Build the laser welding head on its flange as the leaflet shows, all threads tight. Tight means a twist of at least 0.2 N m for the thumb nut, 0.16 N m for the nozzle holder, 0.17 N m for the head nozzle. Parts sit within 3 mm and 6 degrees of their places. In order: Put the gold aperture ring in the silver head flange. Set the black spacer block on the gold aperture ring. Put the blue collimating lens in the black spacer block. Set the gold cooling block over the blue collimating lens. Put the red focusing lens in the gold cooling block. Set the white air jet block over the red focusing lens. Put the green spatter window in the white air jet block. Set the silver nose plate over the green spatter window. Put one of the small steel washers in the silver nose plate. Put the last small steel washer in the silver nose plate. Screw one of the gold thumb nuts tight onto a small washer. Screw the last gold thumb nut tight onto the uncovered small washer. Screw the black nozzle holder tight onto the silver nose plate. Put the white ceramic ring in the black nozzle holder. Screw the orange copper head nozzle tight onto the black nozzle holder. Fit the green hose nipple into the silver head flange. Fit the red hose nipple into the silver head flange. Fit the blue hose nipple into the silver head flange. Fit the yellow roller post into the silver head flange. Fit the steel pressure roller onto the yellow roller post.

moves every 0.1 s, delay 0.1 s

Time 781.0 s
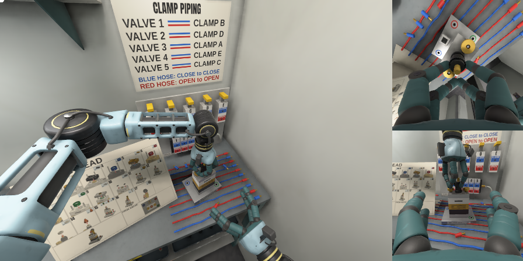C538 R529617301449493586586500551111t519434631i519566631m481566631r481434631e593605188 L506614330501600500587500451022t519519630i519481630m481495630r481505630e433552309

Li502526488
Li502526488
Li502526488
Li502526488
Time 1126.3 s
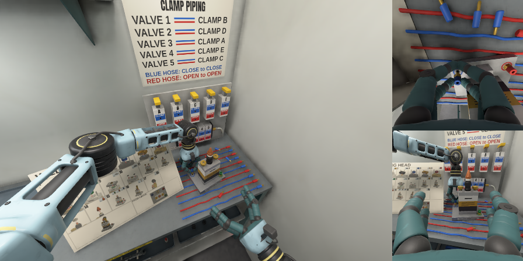C538 R529615301449493586586500551111t519434631i519566631m481566631r481434631e593605187 L494641353505600492591499541000t519505631i519494631m481488631r481513631e436568309

L500501499
hold
hold
hold
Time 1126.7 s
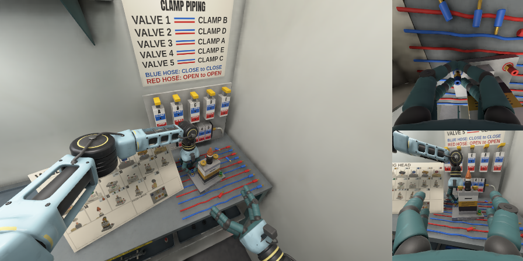C538 R529615301449493586586500551111t519434631i519566631m481566631r481434631e593605187 L495642353505600492591499541000t519505631i519494631m481488631r481513631e436568309

hold
L500500499
hold
L500501499
L499501499
L499502499
hold
L499502499
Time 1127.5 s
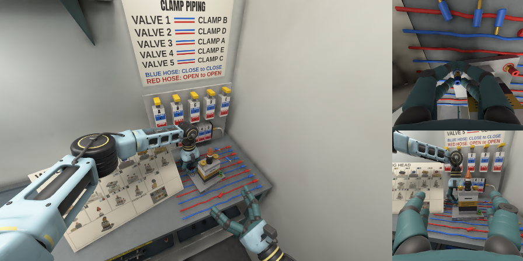C538 R529615301449493586586500551111t519434631i519566631m481566631r481434631e593605187 L494643353505600492591499541000t519505631i519494631m481488631r481513631e436569308

hold
L500502499
hold
L500502498
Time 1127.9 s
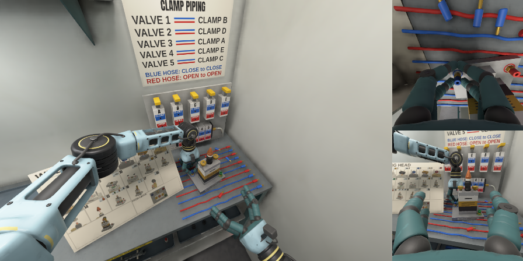C538 R529615301449493586586500551111t519434631i519566631m481566631r481434631e593605187 L495643353505600492591499541000t519505631i519494631m481488630r481513631e436569308

hold
L499502499
hold
L500502499
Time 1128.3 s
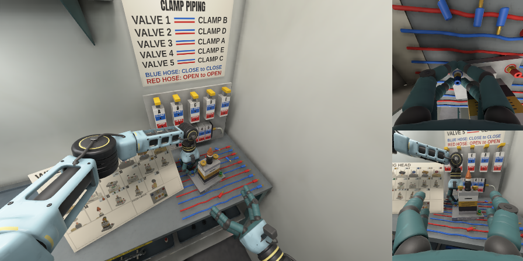C538 R529615301449493586586500551111t519434631i519566631m481566631r481434631e593605187 L494644352505600492591499541000t519505631i519494631m481488630r481513631e436569308

L500502499
hold
L499502499
L500502499
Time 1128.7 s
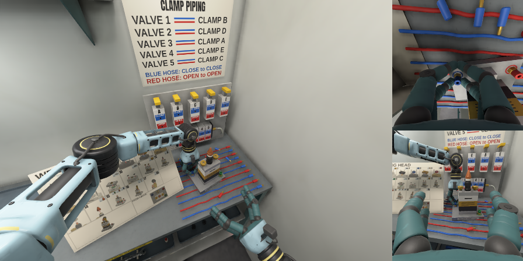C538 R529615301449493586586500551111t519434631i519566631m481566631r481434631e593605187 L495645352505600492591499541000t519505631i519494631m481488630r481513631e437570308

L500502499
L500502500
L499502500
hold
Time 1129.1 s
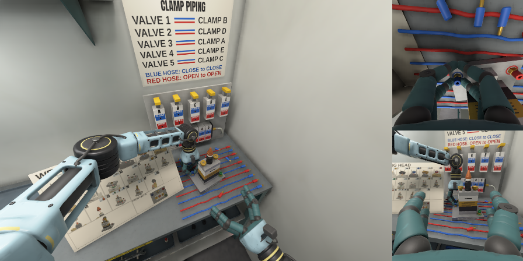C538 R529615301449493586586500551111t519434631i519566631m481566631r481434631e593605187 L495645353505600492591499541000t519505631i519494631m481488630r481512630e437570309

L500500499
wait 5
L499499499
L499498499
hold
L500497499
hold
L500497499
hold
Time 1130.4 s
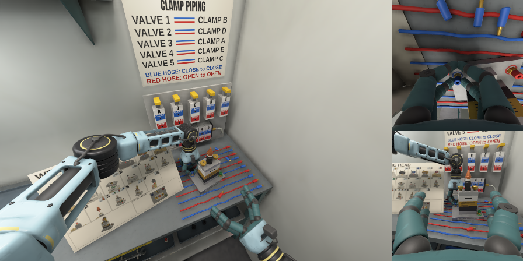C538 R529615301449493586586500551111t519434631i519566631m481566631r481434631e594605187 L495645352505600492591499541000t519505631i519494631m481487631r481512631e437570308

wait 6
L499499499t500496498i500509496m500508497r500493497
L499500499t500502499i500501498m500503499r500498499
Lt500509500i500492500m500497500r500503500
L499499499t500511500i500489500m500495500r500505500
L499495499t500509501
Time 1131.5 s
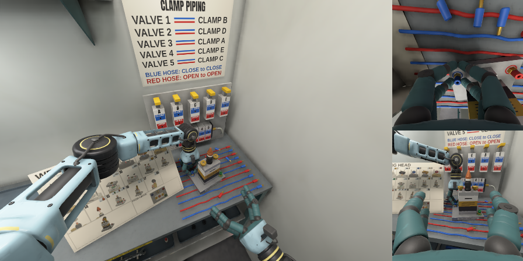C538 R529615301449493586586500551111t519434631i519566631m481566631r481434631e593605187 L495645353505600492591499541008t519513631i519489631m481485631r481515631e437570308

L500490499i500493500r500503500
L500483500t500502500i500497500
L500476500t500501500
L499469499
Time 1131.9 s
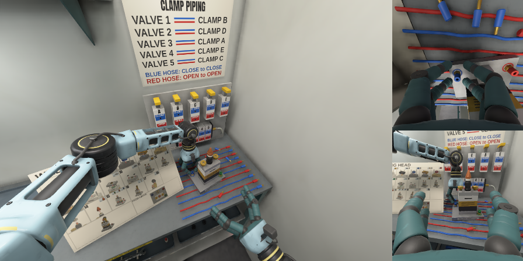C538 R529615301449493586586500551111t519434631i519566631m481566631r481434631e594605187 L495640353505600492591499541019t519518631i519482631m481482631r481518631e436568309

L499463498500500501500
L499459499
L500457499i500499500m500499500
L500456499
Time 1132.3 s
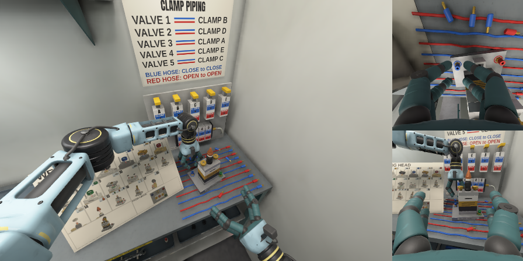C538 R529615301449493586586500551111t519434631i519566631m481566631r481434631e594605187 L495627353504600492591499541019t519518631i519482631m481482631r481518631e434562309

L500457498
L500456499
L500456498
L500456498
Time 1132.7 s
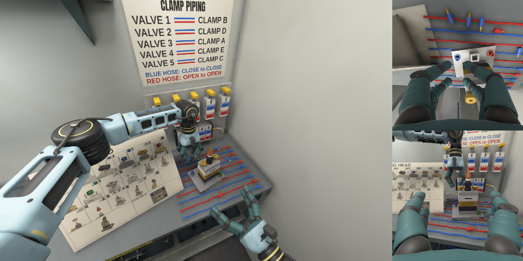C538 R529615301449493586586500551111t519434631i519566631m481566631r481434631e594605187 L495615353504600492591499541020t519518631i519482631m481481631r481518631e433557309

L500456497500500500500t500502500i500499500m500499500r500502500
L500458492501501500500
L499462484502501501500t500503500i500498500m500498500r500503500
L499464477503502502500i500498500
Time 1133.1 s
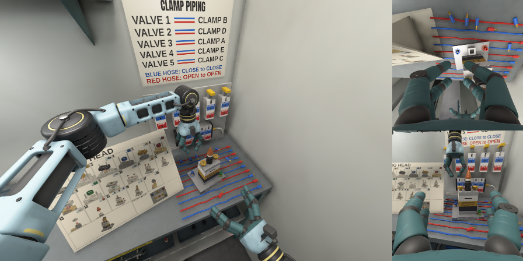C538 R529615301449493586586500551111t519434631i519566631m481566631r481434631e593605187 L495602351504600493591499541023t519520631i519481631m481481631r481520631e432551309

L498467471504502503500t500503500i500497500m500497500r500503500
L497471467504502503500
L496475465504502503500t500503500i500496500m500496500r500503500
L493482462504502503500
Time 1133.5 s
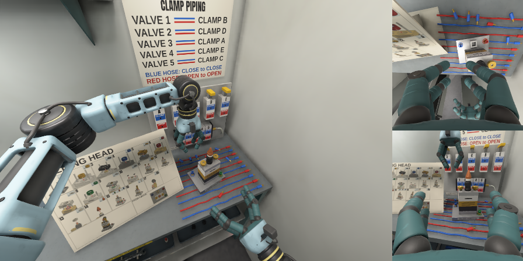C538 R529615301449493586586500551111t519434631i519566631m481566631r481434631e594605187 L494592342501600498592499539029t519523631i519478631m481478631r481522631e427546307

L491488459504502502500t500503500i500496500m500496500r500504500
L489494458503502502500
L488496459503502502500t500503500i500497500m500497500r500503500e479494491
L489498463502502502500
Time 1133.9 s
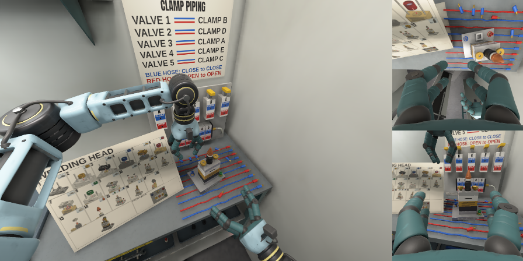C538 R529615301449493586586500551111t519434631i519566631m481566631r481434631e594605187 L491589330499600503593499537036t519526631i519474631m481474631r481526631e420544305

L491499468t500502500r500502500
L493499475501501501500i500499500m500499500
L495499481
L497499488
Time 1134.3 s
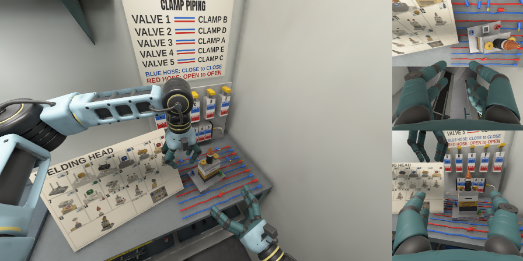C538 R529615301449493586586500551111t519434631i519566631m481566631r481434631e594605187 L489588321498600505593500536039t519528631i519473631m481473631r481528631e416542303

hold
hold
hold
hold
B499502500
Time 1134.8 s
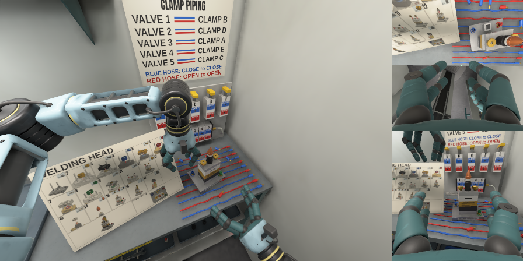C538 R529615301449493586586500551111t519434631i519566631m481566631r481434631e594605187 L489588320498600505593500535039t519528631i519472631m481472631r481528631e416542303

B496509500
B491520500
B486530501
B481539501
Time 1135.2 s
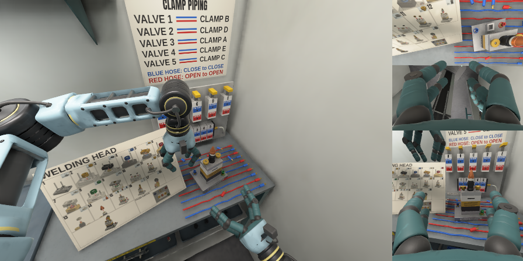C538 R528615300449493586586500551111t519434631i519566631m481566631r481434631e591605187 L488588320497600505593501535039t519528631i519472631m481472631r481528631e413542302

B478547501
B475554500
B473558501
B472561501
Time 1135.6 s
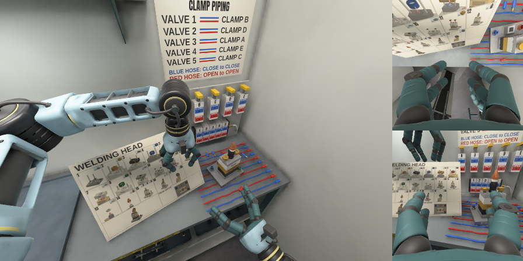C538 R529615301449493586586500551111t519434631i519566631m481566631r481434631e597605188 L489588320498600505593500535039t519528631i519472631m481472631r481528631e419542303

B471562501
B471561501
B473558501
B475553501
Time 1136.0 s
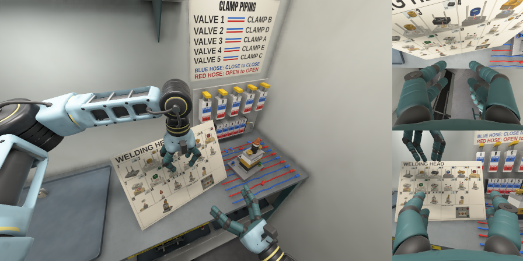C538 R529615301449493586586500551111t519434631i519566631m481566631r481434631e594605188 L489588320498600505594500535039t519528631i519472631m481472631r481528631e416542303

B478547501
B481540501
B486531500
B490521500
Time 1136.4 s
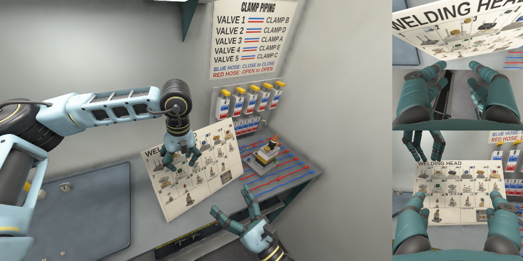C538 R530615301449493586586500551111t519434631i519566631m481566631r481434631e596605188 L489588320498600505593500535039t519528631i519472631m481472631r481528631e418542303

B495510500
hold
hold
hold
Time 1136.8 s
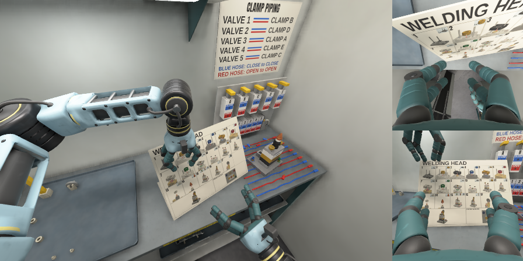C538 R529615301449493586586500551111t519434631i519566631m481566631r481434631e594605187 L489588320498600505594500535039t519528631i519472631m481472631r481528631e416542303

hold
hold
Re499494501 L493499497e495496498
L489499496
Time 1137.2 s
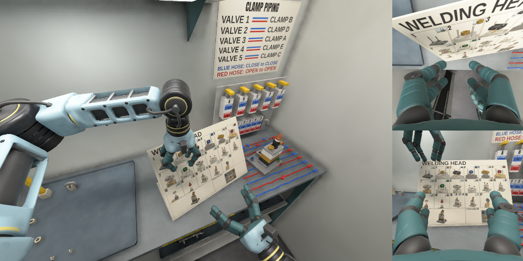C538 R529615301449493586586500551111t519434631i519566631m481566631r481434631e594605187 L489589320498600505594500535039t519528631i519472631m481472631r481528631e416542303

L481499493
L472499490i500499500m500499500
L461498488501500500500
L454497487
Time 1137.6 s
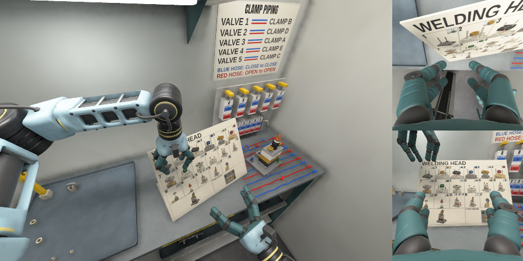C538 R529617301449493586586500551111t519434631i519566631m481566631r481434631e593605187 L481590318498600506594500535040t519528631i519472631m481472631r481528631e408544299

L448497485501501501500
L446497484501501501500t500501500r500501500
L444497484
L443497484501500501500
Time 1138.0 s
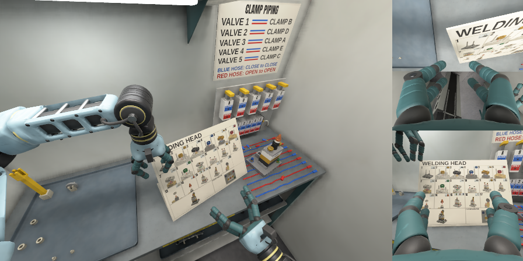C538 R529617301449493586586500551111t519434631i519566631m481566631r481434631e594605188 L463589313498600507594499535041t519528631i519472631m481472631r481528631e394547288

L442497485501500502500
L441498486
L441500488
L441501490
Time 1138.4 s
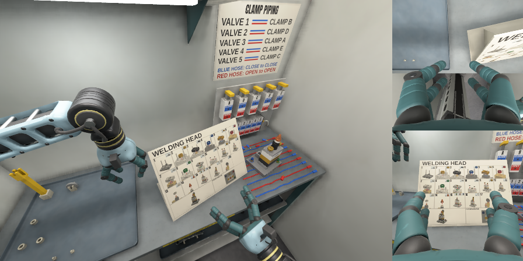C538 R529617301449493586586500551111t519434631i519566631m481566631r481434631e594605188 L447589310498600508594499535041t519529631i519472631m481472631r481529631e382551272

L441502493501500501500
L441502495
L441503497501500502500
L441503498501500502500
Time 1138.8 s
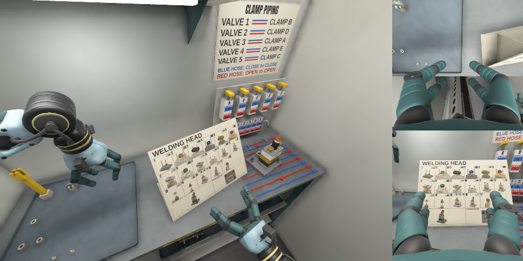C538 R529617301449493586586500551111t519434631i519566631m481566631r481434631e594605188 L426590308497600509594499534041t519529631i519472631m481472631r481529631e376555254

L441503499e496514456
L441504499
L441505499501500501500
L442505498
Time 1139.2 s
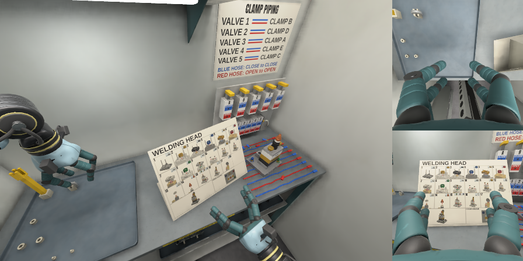C538 R529616301449493586586500551111t519434631i519566631m481566631r481434631e594605188 L410590308497599510594499534041t519529631i519472631m481472631r481529631e375558240

L442505498502501502500e503509470
L442504497
L442504497
L441504497501500501500
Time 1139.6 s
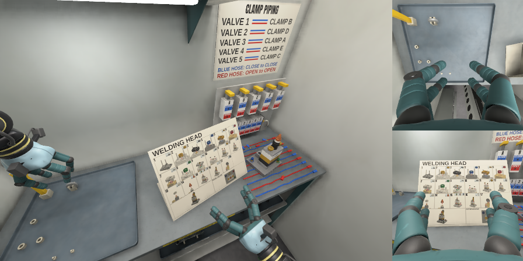C538 R529616301449493586586500551111t519434631i519566631m481566631r481434631e594605188 L392592308497599512594499533041t519529631i519472631m481472631r481529631e376561232

L441503498e503504487
Re500499500 L441503499501500501500
L441503501501500502500
L441505504501500502500
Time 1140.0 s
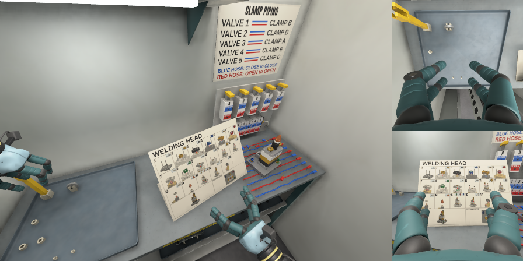C538 R529617301449493586586500551111t519434631i519566631m481566631r481434631e594605188 L374594307497599512594499533041t519529631i519472631m481472631r481529631e377563229

L443504510
L444505516
L447505521
L450506524
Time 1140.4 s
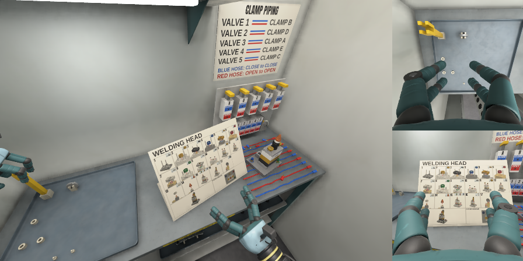C538 R529617301449493586586500551111t519434631i519566631m481566631r481434631e594605188 L354596312497599512594499533041t519529631i519472631m481472631r481529631e376561234

L456506522
L462505519
L471504514
L479502511
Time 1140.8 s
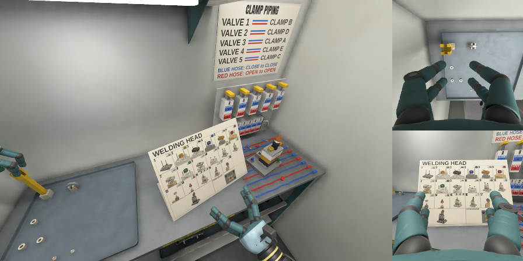C538 R529617301449493586586500551111t519434631i519566631m481566631r481434631e594605188 L343598318496599513594499533041t519529631i519472631m481472631r481529631e375558242

hold
hold
hold
hold
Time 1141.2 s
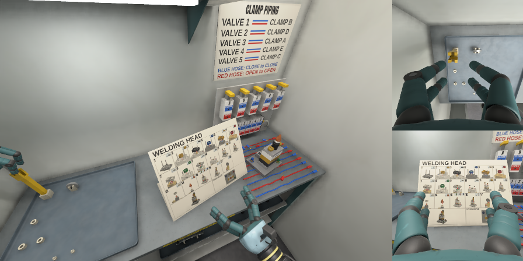C538 R529617301449493586586500551111t519434631i519566631m481566631r481434631e594605188 L340598319495599513594500533041t519529631i519472631m481472631r481529631e375558245

hold
hold
hold
L501499500
L502499500
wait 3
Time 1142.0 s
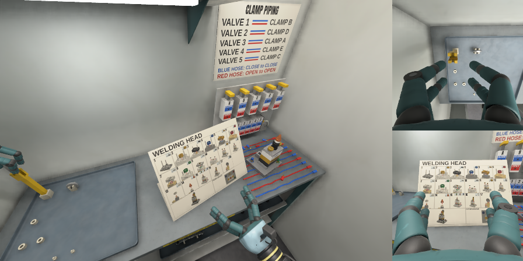C538 R529617301449493586586500551111t519434631i519566631m481566631r481434631e594605188 L340598320495599513594500533041t519529631i519472631m481472631r481529631e375558245

hold
L500500499
L498502500
L497504501
L495506501500499500500
L494508502500499499500
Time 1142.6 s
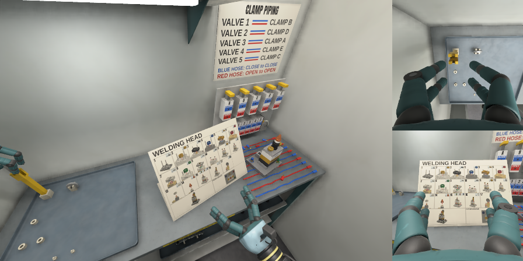C538 R529617301449493586586500551111t519434631i519566631m481566631r481434631e594605188 L339599320495599513594500534041t519529631i519472631m481472631r481529631e375558246

L493509503
L493510504500499499500
L493512504
L494513504
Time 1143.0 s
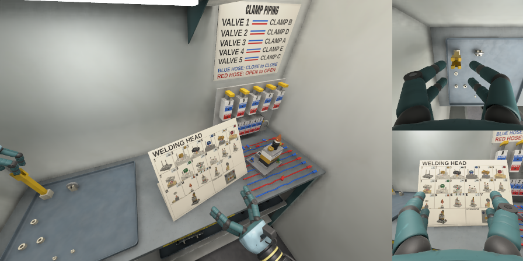C538 R529617301449493586586500551111t519434631i519566631m481566631r481434631e594605188 L337603321497599513594499535041t519529631i519472631m481472631r481529631e376557248

L496515505
L498514505
L498514505
L498514506
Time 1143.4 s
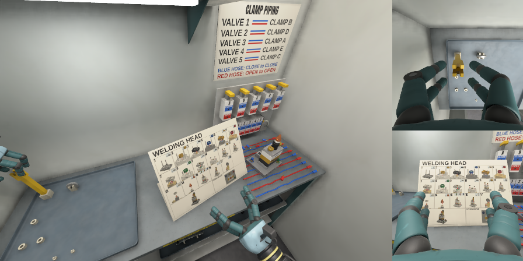C538 R529617301449493586586500551111t519434631i519566631m481566631r481434631e594605188 L336608323497599512594499535041t519529631i519472631m481472631r481529631e376557250

L498514506t500499500i500502500m500501500r500499500
L499514507i500501500
L498514506
L498513507t500496499i500506499m500506499r500494499
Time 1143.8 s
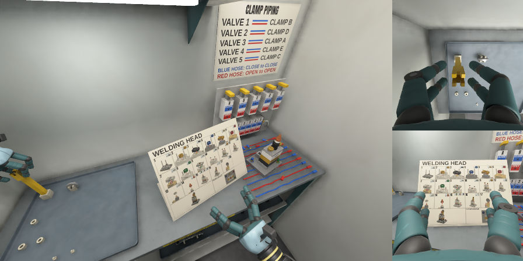C538 R529617301449493586586500551111t519434631i519566631m481566631r481434631e594605188 L335613326497599512594499535039t519528631i519473631m481472631r481528631e376557253

L498513506t500497500i500503500m500503500r500496500
L498511506t500497499i500504499m500504499r500496499
L499509505t500498500i500501500m500501500r500499500
L499507504t500497499i500504499m500504499r500496499
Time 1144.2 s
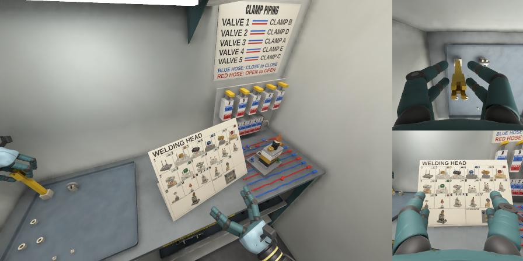C538 R529617301449493586586500551111t519434631i519566631m481566631r481434631e594605188 L334617328497599512594499535031t519524630i519477630m481476630r481524630e377557256

Lt500501501i500499501m500499501r500501501
L500502501t500498500i500504500m500504500r500496500
Lt500501501i500499501m500499501r500501501
hold
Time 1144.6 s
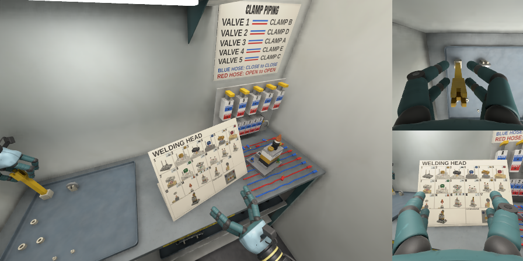C538 R529617301449493586586500551111t519434631i519566631m481566631r481434631e594605188 L333618328497599512594499535029t519523631i519478631m481478631r481522631e377557258

Lt500501500
hold
Li500499500
Li500501500m500501500r500499500
L502500499t500496499i500507498m500506498r500494498
Lt500497500i500502500m500502500r500498500
L502501499t500497500i500506499m500506499r500494499
L502501499t500499501i500499501m500499501r500501501
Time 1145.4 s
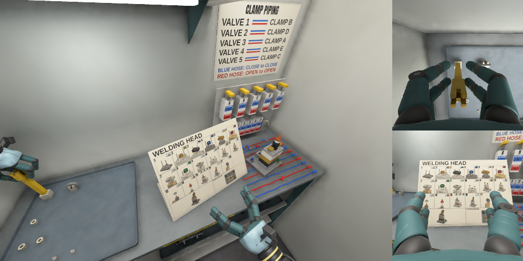C538 R529617301449493586586500551111t519434631i519566631m481566631r481434631e594605188 L334618328496599513594499535024t519521631i519481631m481480630r481520630e377557258

Lt500497500i500506499m500506499r500494499
Lt500500501i500497501m500498501r500502501
Lt500501500
Lt500501500i500497501m500498501r500502501
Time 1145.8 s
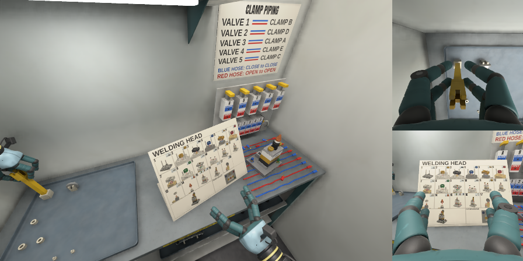C538 R529617301449493586586500551111t519434631i519566631m481566631r481434631e594605188 L334619328496599513594499535021t519520631i519482631m481482631r481518631e377557258

L501500498i500499500m500499500r500501500
Lt500495500i500506500m500505500r500495500
hold
Lt500495500m500505500r500495500
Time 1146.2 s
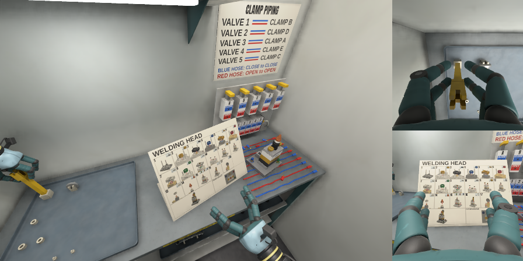C538 R529617301449493586586500551111t519434631i519566631m481566631r481434631e594605188 L334619328496599513594499535017t519517631i519484631m481483631r481517631e377557257

Lt500495500i500506500m500505500r500495500
Lt500495500i500506500m500505500r500495500
Lt500495500i500506500m500500499r500500499
Lt500495500i500506500m500500499r500500499
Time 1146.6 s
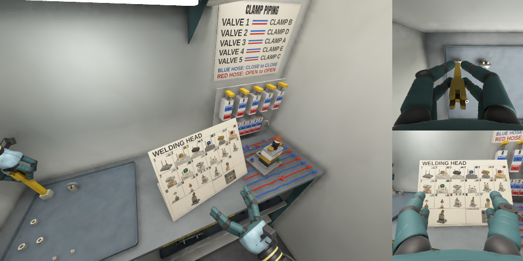C538 R529617301449493586586500551111t519434631i519566631m481566631r481434631e594605188 L334619328496599513594499535004t519511631i519491631m481485632r481515632e377557257

Lt500495500i500506500
Lt500495500
Lt500499499i500503498m500503499r500496499
Lt500495497i500508495m500510497r500490497
Lt500491495i500515492m500516494r500484494
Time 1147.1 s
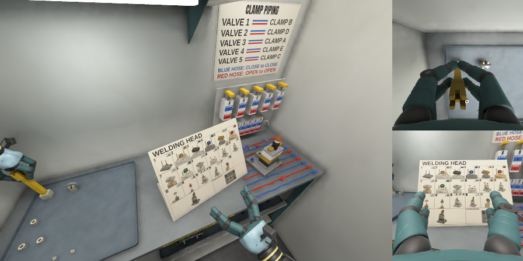C538 R529617301449493586586500551111t519434631i519566631m481566631r481434631e594605188 L334619328496599513594499535000t519507630i519495630m481486631r481514631e377557257

Lt500489494i500518490m500520491r500481491
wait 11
L502498499
hold
hold
hold
L501497498
L501496498
L501495498
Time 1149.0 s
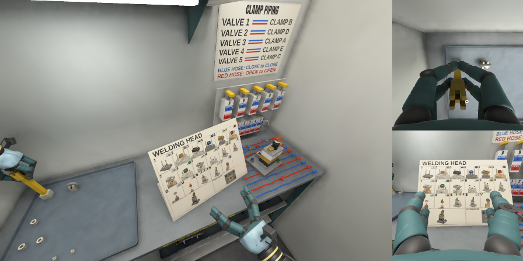C538 R530617301449493586586500551111t519434631i519566631m481566631r481434631e594605188 L334619328496599513594499535000t519506630i519495630m481487631r481513631e377557257

L501493499
L501491499
L501490500
L501489499
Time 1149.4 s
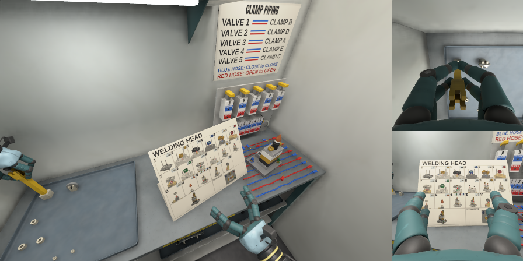C538 R530617301449493586586500551111t519434631i519566631m481566631r481434631e594605188 L334617328496599513594499535000t519506630i519495630m481487631r481513631e377557257

L501489499
L501488499
L502488499
L502488498
